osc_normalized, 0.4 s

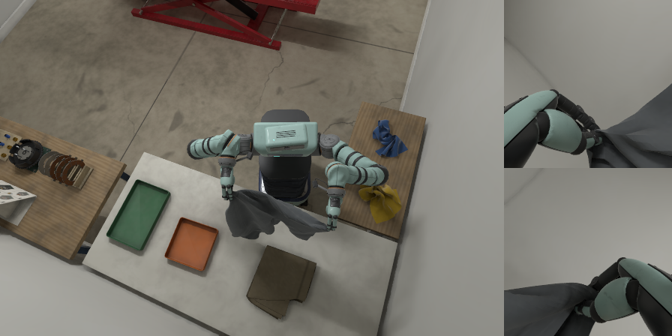R 508 -202 582, 62 1 -78, 78 -10 62, 0, tips 12 34 105, 18 40 105, 3 40 105. L 593 163 502, 70 -5 -71, -71 6 -71, 0, tips 14 -34 105, 17 -45 105, 3 -38 105. Base. Camera 770 -8 1580, -35 -11 -93, -5 99 -10

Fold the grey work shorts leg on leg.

[0.000, 0.000, 0.000, 0.000, 0.000, 0.000, 1.00, 0.000, 0.000, 0.000, 0.000, 0.000, 0.000, 0.000, 0.000, 0.000, 0.000, 0.000, 0.000, 0.000, 0.000, 0.000, 1.00, 0.000, 0.000, 0.000, 0.000, 0.000, 0.000, 0.000, 0.000, 0.000, 0.000, 0.000, 0.000]
